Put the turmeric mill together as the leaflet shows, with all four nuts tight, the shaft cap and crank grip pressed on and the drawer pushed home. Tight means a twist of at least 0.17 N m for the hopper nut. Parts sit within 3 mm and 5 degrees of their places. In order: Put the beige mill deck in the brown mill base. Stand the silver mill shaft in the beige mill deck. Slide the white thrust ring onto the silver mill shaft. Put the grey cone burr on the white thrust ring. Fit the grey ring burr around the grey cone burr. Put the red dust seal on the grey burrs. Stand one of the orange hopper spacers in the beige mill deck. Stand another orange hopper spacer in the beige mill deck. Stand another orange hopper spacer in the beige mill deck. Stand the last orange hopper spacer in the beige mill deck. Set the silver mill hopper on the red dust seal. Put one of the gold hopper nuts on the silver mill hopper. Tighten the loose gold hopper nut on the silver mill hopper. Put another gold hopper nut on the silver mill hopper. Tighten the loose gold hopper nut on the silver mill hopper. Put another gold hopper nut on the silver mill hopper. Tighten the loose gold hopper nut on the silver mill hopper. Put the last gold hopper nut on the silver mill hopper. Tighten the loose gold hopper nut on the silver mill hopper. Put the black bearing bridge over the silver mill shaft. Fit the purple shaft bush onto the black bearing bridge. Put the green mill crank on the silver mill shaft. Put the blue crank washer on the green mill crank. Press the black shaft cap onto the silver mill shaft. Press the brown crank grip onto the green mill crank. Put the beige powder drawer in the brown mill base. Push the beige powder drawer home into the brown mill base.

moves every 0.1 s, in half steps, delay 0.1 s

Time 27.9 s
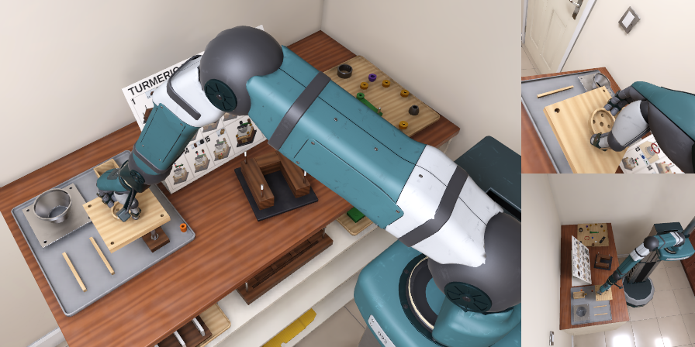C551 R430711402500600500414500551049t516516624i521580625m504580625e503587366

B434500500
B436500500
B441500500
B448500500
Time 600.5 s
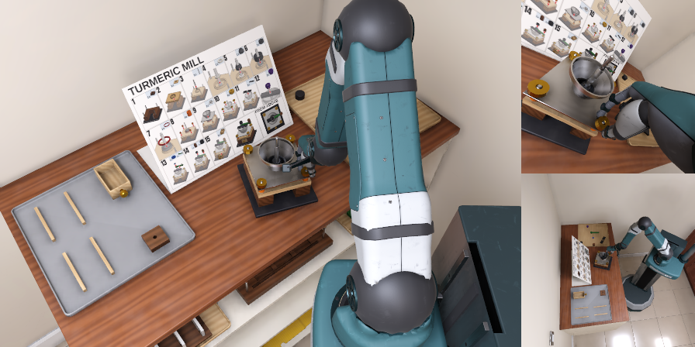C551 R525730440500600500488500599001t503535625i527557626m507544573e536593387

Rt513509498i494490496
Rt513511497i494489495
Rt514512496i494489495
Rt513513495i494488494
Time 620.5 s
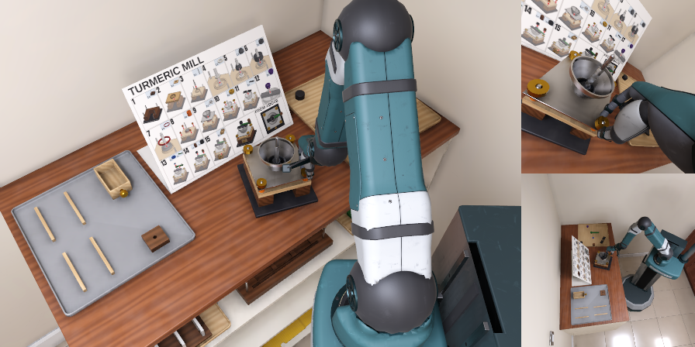C551 R525731440500600500488500599008t510530625i519561626m507544573e536593387

hold
Rt506498500i498504500
Rt506495500i498507500
Rt504495500i499506500
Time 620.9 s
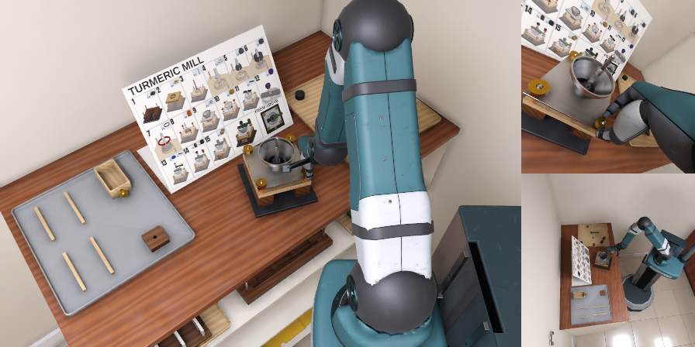C551 R525731440500600500488500599012t515527625i516565626m507544573e535593387

Rt495498500i505503500
Rt487502500i512498500
Rt484506500i515494500
Rt488508500i511492500
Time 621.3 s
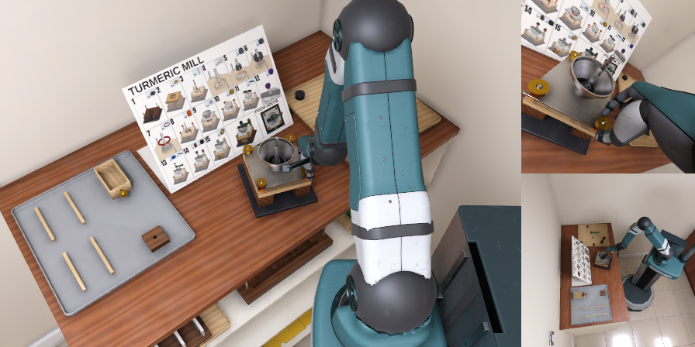C551 R525731440500600500488500599013t505526625i526566626m507544573e536593387

Rt498511499i503490499
Rt507514499i494486497
Rt512516497i492484495
Rt513509499i494490496
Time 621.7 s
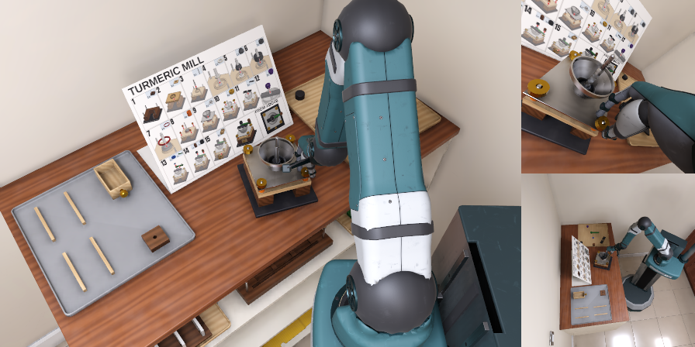C551 R525731440500600500488500599000t502535625i528557625m507544573e536593387

Ri494490496
Rt513509498
Rt513510497i493490495
Rt515511496
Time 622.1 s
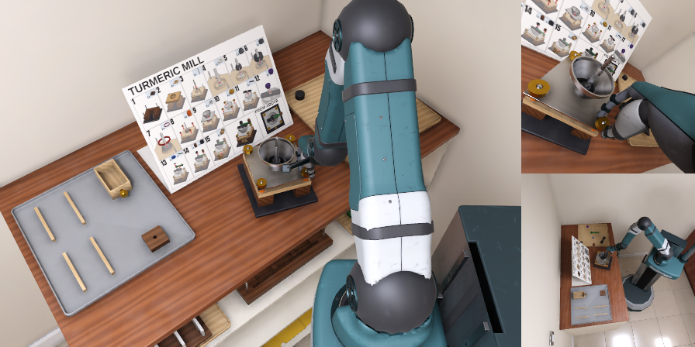C551 R525731440500600500488500599002t503534624i526558625m507544573e535593387

Ri494489495
Rt516513496i495488495
Ri495488496
Rt516515496
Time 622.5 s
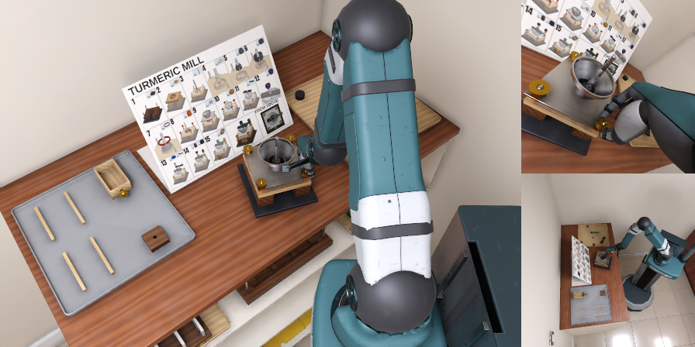C551 R525731440500600500488500599007t506531624i519561625m507544573e535593387

Rt511498500i496504500
Rt511495500i498506500
Rt508494500i499506500
Rt499497500i503504500
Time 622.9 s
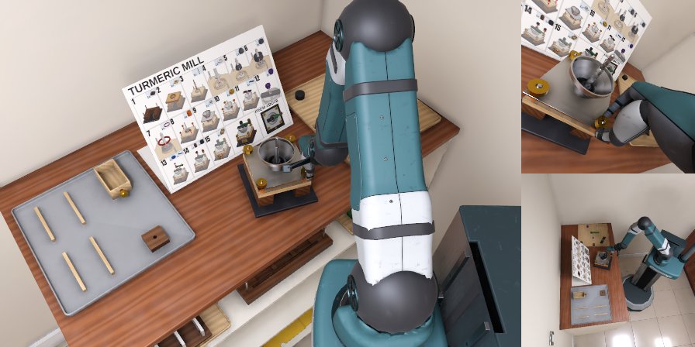C551 R525731440500600500488500599014t516526624i515566626m507544573e535593387

Rt489500500i510500500
Rt484505500i514495500
Rt485508500i513493500
Rt494509500i506491499
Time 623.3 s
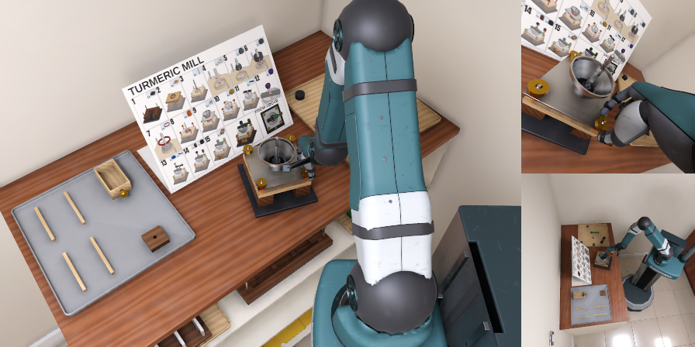C551 R525731440500600500488500599011t502528625i529564626m507544573e536593387

Rt504512500i498488498
Rt512515499i493485496
Rt514510499
Ri494490496
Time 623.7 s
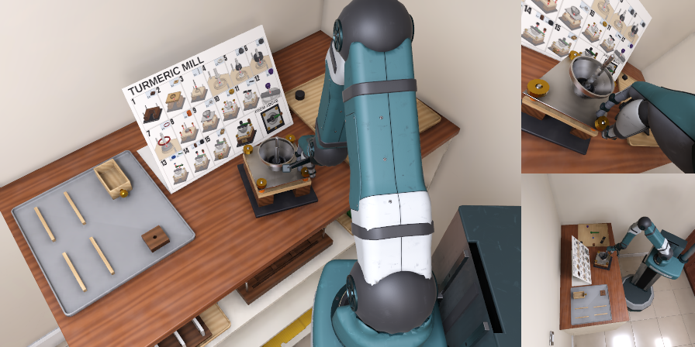C551 R526730440500600500488500599001t502535625i529557626m507544573e536593387

Rt513509498i493490495
Rt513510497
Rt514511497i493489495
Rt515512496i494489495
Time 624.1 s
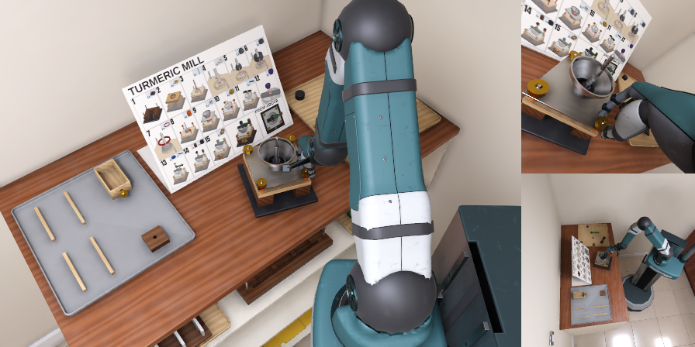C551 R525731440500600500488500599004t504533624i524559625m507544573e535593387

Rt515513496i494488495
Ri495487495
Rt514515495
Rt511499500i497503500
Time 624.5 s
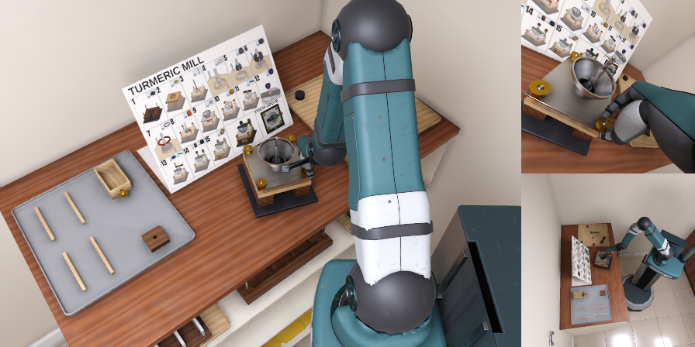C551 R525731440500600500488500599008t507529624i516561625m507544573e535593387

Rt510497500i498505500
Rt509495500i499506500
Rt501497500i501504500
Rt492499500i507502500
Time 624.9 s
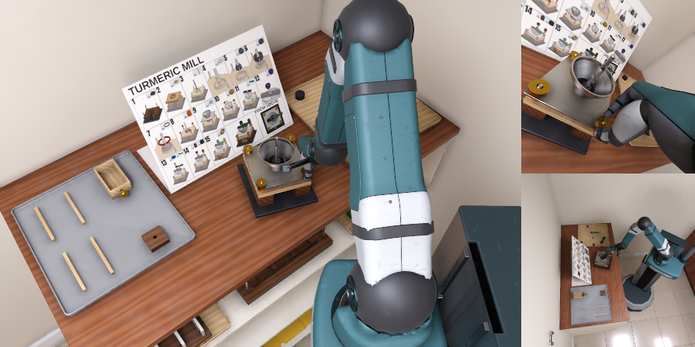C551 R525731440500600500488500599015t517525624i515567625m507544573e535593387

Rt485503500i513497500
Rt484507500i515494500
Rt491508500i510492500
Rt500511500i501490499
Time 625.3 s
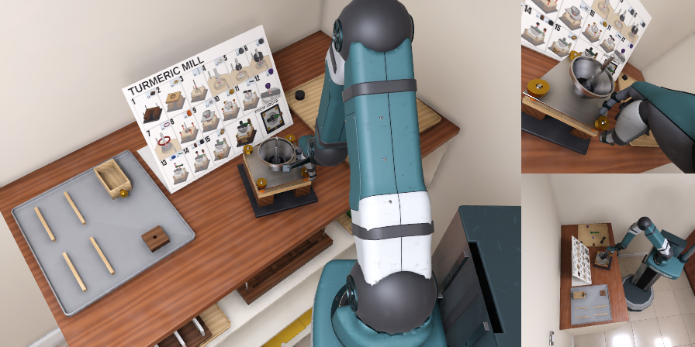C551 R525731440500600500488500599008t500530625i531563626m507544573e536593387

Rt509514499i494486497
Rt512515498i492484495
Rt513509499i494489496
Ri494490496
Rt514509498i493490496
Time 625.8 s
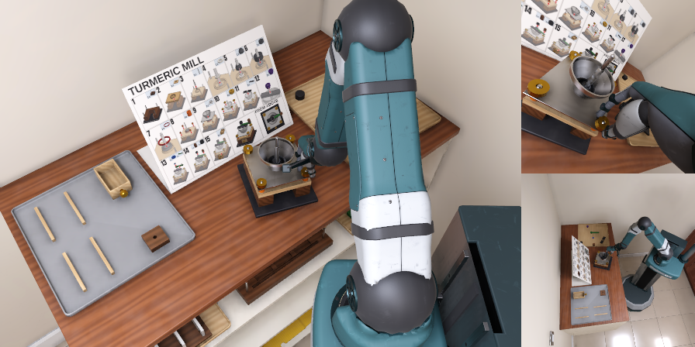C551 R525730440500600500488500599001t502535625i528557625m507544573e536593387

Rt515510497i493490495
Rt515511496i493489495
Rt516512496i494488495
Ri495488495
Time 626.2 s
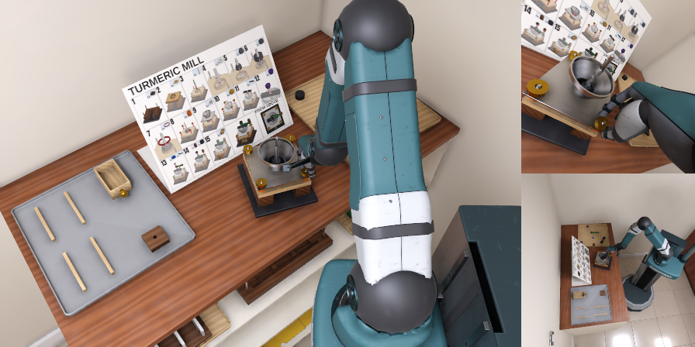C551 R525731440500600500488500599004t503533624i522560626m507544573e535593387

Rt517513496
Rt517514496
Rt510497500i497504500
Rt509495500i498506500
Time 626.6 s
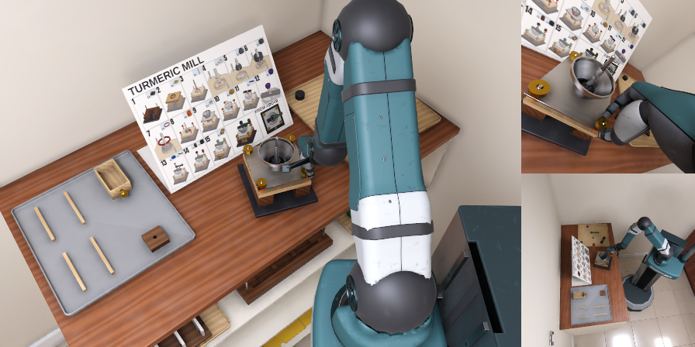C551 R525731440500600500488500599008t509530624i516562626m507544573e535593387

Rt506495500
R500500500t497498500i504503500
Rt488501500i511499500
Rt484505500i515495500
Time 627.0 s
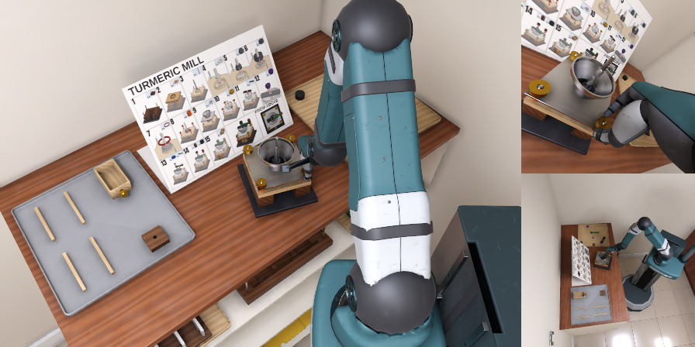C551 R525731440500600500488500599016t514525624i517568626m507544573e535593387

Rt487508500i512493500
Rt496510500i504491499
Rt506513499i496487497
Rt512515498i493484495
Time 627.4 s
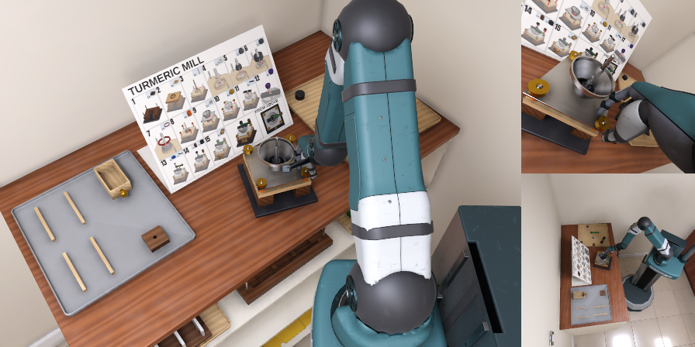C551 R525731440500600500488500599003t500533624i530559625m507544573e536593387

Rt514510500i494489497
Rt513509499
Ri493490496
Rt514510497i493489495
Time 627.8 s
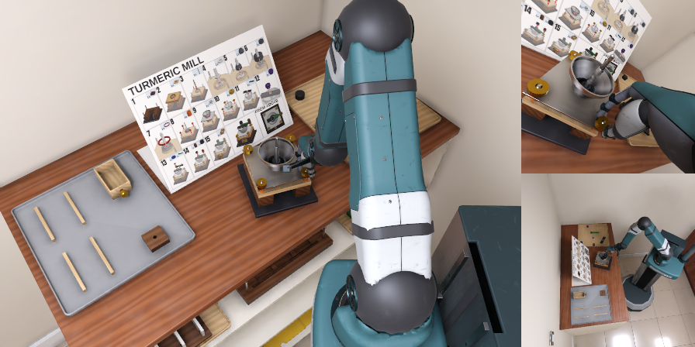C551 R526730440500600500488500599001t503535625i528558626m507544573e536593387

Ri493489495
Rt516511496i494489495
Rt516512496i494488495
Rt517513496
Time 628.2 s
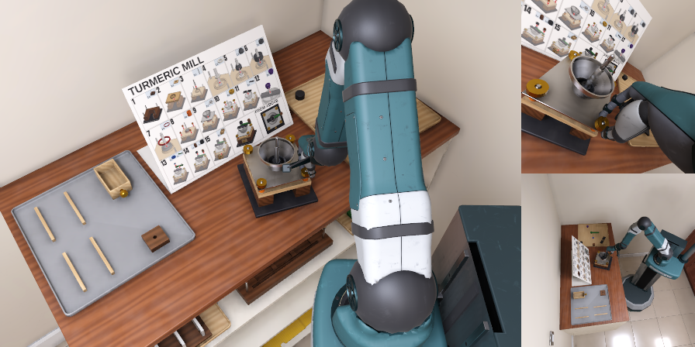C551 R526731440500600500488500599004t503533624i521560626m507544573e536594387

hold
Rt512511497i500488496
Rt511503499i500496498
Rt512493501i499505500
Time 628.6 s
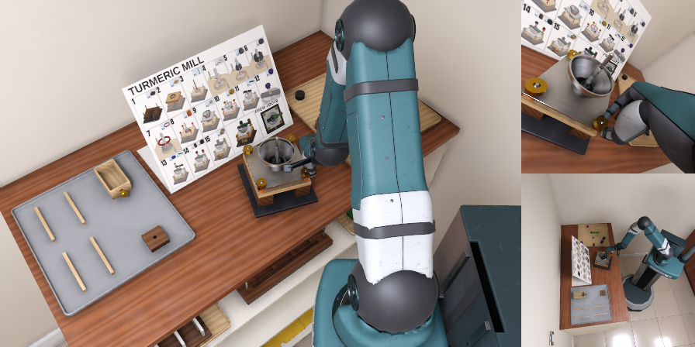C551 R526731440500600500488500599004t505533623i516560625m507544573e536594387

Rt512491502i499508501
Rt509494501
hold
Rt499499500i500501500
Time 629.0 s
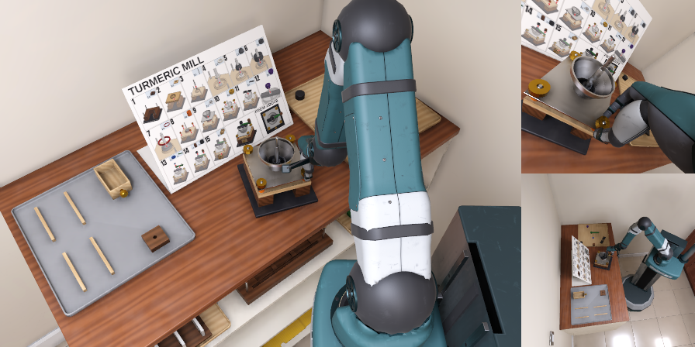C551 R525731440500600500488500599016t517525625i515568626m507544573e535593387

hold
Rt499500500
Ri500501500m499500501
hold
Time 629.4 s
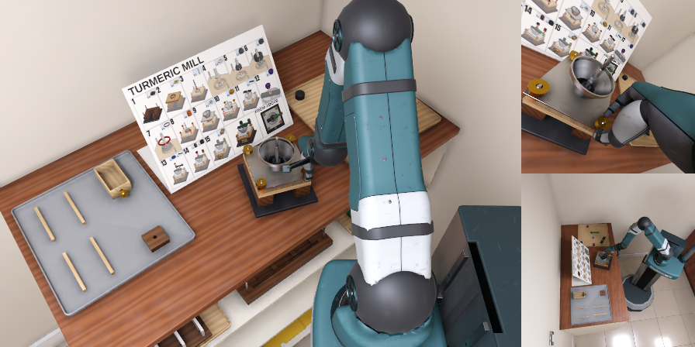C551 R525731440500600500488500599017t516524624i515568626m506544574e536593387

Rt499498500i500503500
hold
R500502500
hold
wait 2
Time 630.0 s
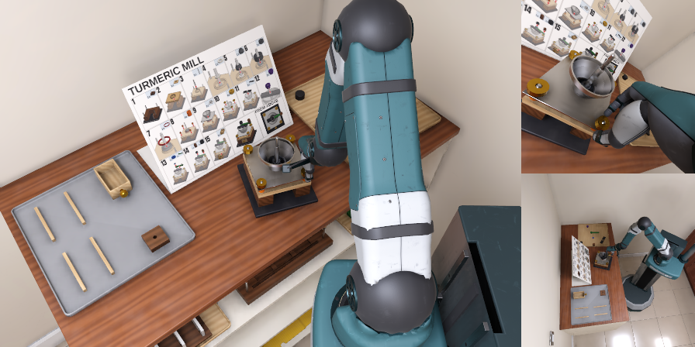C551 R526731440500600500488500599020t515522624i515571626m506544574e536594387

hold
hold
R500502500
hold
hold
R500500500
hold
R498500501
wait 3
Rt500502500i500497500
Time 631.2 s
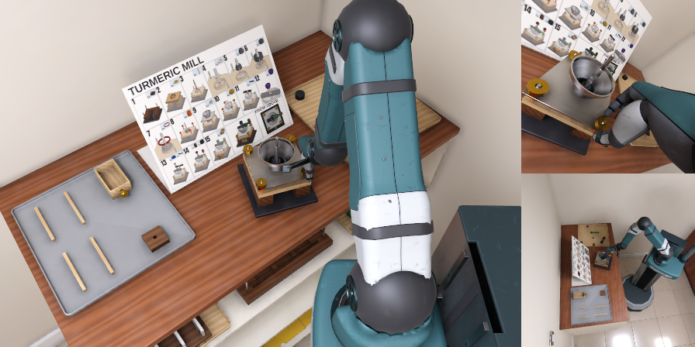C551 R525731440500600500488500599020t515522624i515571626m506544574e536594387

R499500498t500506500i500493500
Ri500493500
Rt500505500i500492500
Rt500505500i501492500
Rt500499500
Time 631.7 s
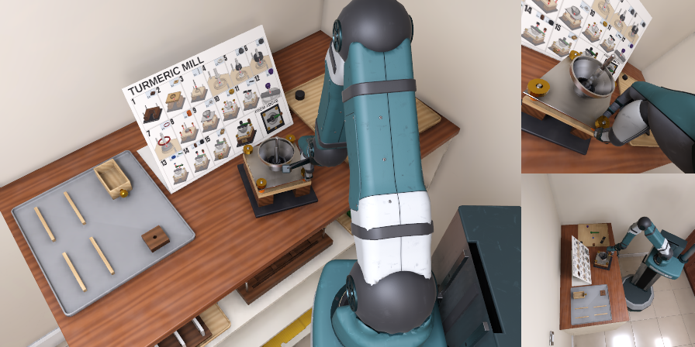C551 R525731440500600500488500599011t515528625i515564626m506544574e536594387

R500502500t500507498i501492497m500500499
Rt501513497i502487496m500500497
Rt501517495i502484494
R499502498m500500497
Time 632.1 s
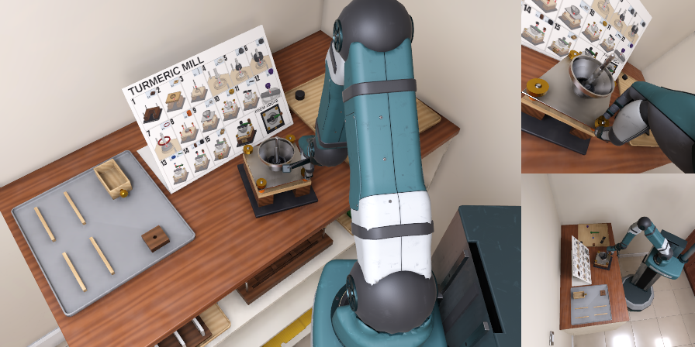C551 R526731440500600500489500599005t515531624i516558625m506544573e536594387

Rm500500497
Rt501514496m500500497
Rm500500497
Rm500500497
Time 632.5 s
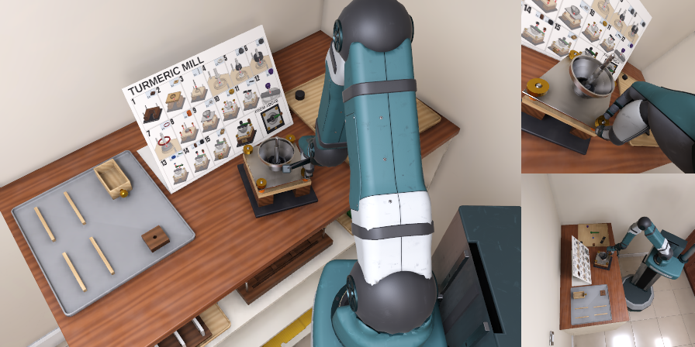C551 R526731440500600500489500599004t515532624i516558626m506544569e536594387

Rm500500497
Rm500500497
Rm500500497
Ri503485494m500500497
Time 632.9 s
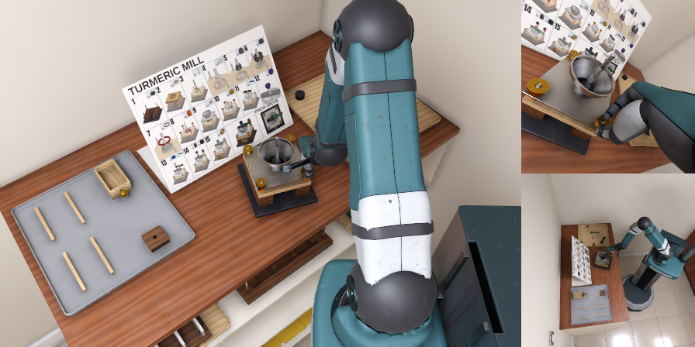C551 R526731440500600500489500599005t515532624i516558626m507544565e536594387

R500502500m500501498
hold
hold
hold
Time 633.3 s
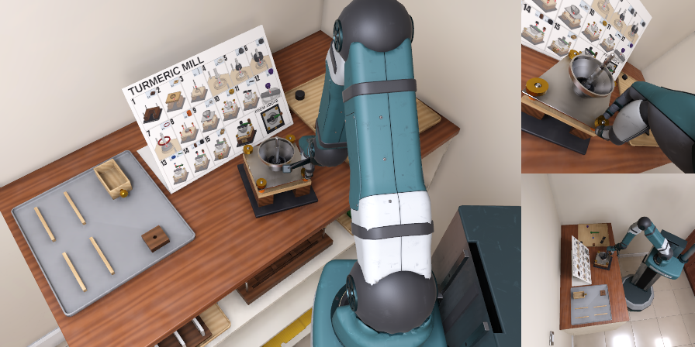C551 R526731440500600500489500599005t515532624i517558625m507545563e536594387

hold
hold
hold
hold
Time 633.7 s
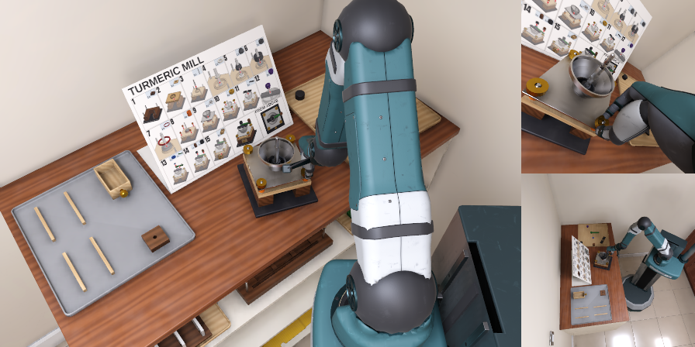C551 R526731440500600500489500599005t515532624i517558625m507545563e536594387

hold
hold
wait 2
R500502500
hold
